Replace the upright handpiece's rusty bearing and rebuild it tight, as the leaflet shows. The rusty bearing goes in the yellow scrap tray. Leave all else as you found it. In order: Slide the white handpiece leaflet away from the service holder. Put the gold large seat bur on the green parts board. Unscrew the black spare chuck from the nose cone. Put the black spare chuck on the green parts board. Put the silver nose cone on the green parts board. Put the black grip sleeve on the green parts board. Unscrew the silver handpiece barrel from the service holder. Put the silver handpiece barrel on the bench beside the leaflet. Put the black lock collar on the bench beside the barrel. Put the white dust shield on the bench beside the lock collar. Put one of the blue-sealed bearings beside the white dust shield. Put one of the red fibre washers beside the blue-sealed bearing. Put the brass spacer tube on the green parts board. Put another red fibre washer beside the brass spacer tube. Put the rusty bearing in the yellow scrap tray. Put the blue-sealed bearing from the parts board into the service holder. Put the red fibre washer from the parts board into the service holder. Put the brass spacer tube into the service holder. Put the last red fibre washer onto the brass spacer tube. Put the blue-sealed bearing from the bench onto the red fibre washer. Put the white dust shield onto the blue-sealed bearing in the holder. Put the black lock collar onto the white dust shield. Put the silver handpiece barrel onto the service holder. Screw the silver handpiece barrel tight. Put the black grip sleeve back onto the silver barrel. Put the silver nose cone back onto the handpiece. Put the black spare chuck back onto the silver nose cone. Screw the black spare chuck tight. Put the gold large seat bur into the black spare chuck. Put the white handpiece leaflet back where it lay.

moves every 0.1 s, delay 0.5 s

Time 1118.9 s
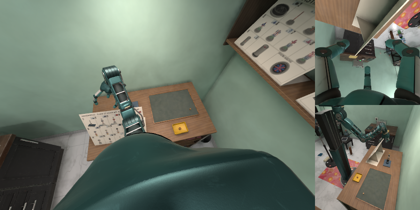C559 R418638340460585465519470406100t500442653i550529653m450529652e468621295

hold
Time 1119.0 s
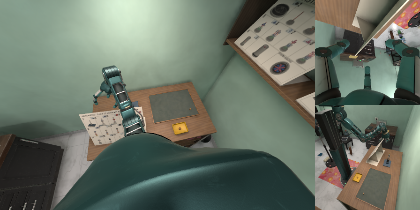C559 R418638340460585465519470406100t500442653i550529653m450529652e468621295

done
